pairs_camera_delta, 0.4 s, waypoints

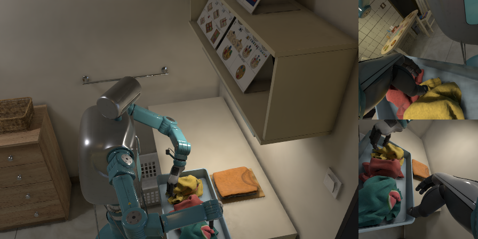R 149 427 1397, 3 80 59, 37 -56 74, 55, tips 15 12 125, 22 82 126, 4 82 126. L -30 355 1663, 3 80 60, 36 -57 74, 39, tips 15 -20 124, 21 -74 125, 4 -74 125. Base. Camera 1378, -3 -80 -60

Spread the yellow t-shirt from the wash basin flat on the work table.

R: position x=+8 y=-11 z=+3 rotation rx=+0.6 ry=+2.9 rz=+1.9 grip=+5 thumb thumb_x=+0 thumb_y=-2 thumb_z=+0 index index_x=+0 index_y=+2 index_z=+0 middle middle_x=+0 middle_y=+3 middle_z=+0 | L: position x=-3 y=+17 z=-3 rotation rx=+0.1 ry=+2.0 rz=+1.5 grip=-1 thumb thumb_x=+0 thumb_y=+0 thumb_z=+0 index index_x=+0 index_y=+1 index_z=+0 middle middle_x=+0 middle_y=+1 middle_z=+0 | base forward=+0 left=+0 turn_left=+0.0
